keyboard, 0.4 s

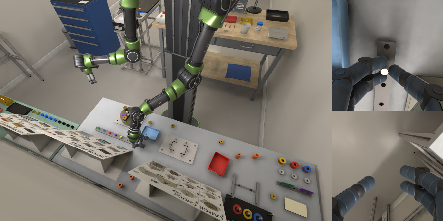R -605 846 915, 1 100 0, 34 0 -94, 34, tips 0 -26 146, 12 25 147, -12 25 146. L -213 916 405, 0 100 0, -38 0 -93, 1, tips 0 9 145, 12 -10 146, -12 -8 146. Base. Camera 1808, -4 81 58, 100 4 0

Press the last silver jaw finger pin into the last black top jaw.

L> r19 x1
